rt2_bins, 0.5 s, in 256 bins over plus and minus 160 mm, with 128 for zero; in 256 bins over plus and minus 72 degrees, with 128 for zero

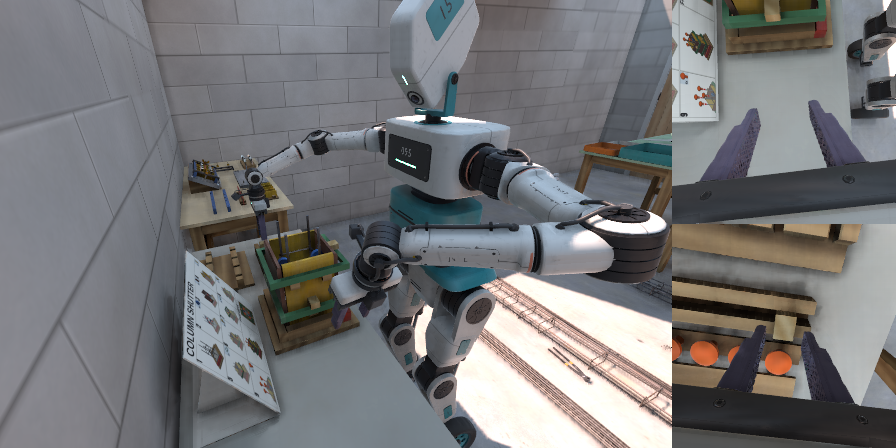R 516 -492 829, 0 0 -100, 3 -100 0, 44. L 428 241 960, 5 -42 -91, -99 -12 0, 60. Base. Camera 632 719 1439, -32 -84 -44, -93 37 -3

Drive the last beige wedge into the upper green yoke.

0 127 128 108 128 128 128 168 128 128 128 128 128 128 136 128 128 128
